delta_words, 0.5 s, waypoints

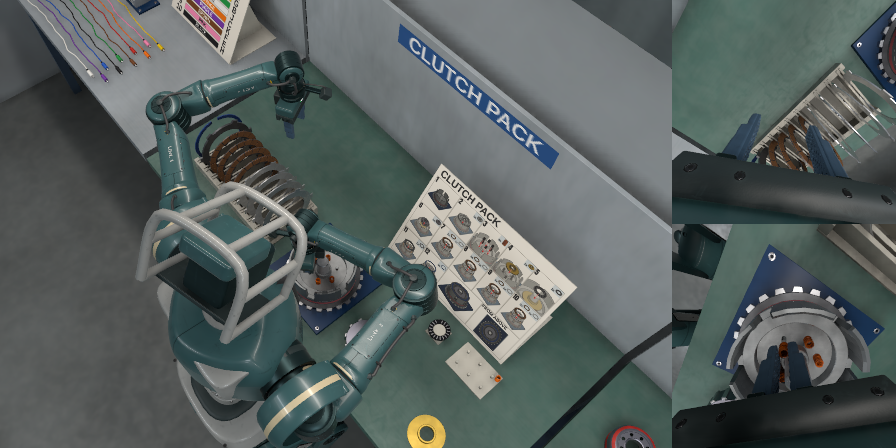R -81 1378 641, 1 100 0, 10 0 99, 12. L -116 1245 986, 0 100 0, -36 0 -93, 58. Base. Camera 2328, -1 88 48, 100 1 0

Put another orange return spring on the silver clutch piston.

R down 13 ccw 1 close 4 L right 0 B500500500
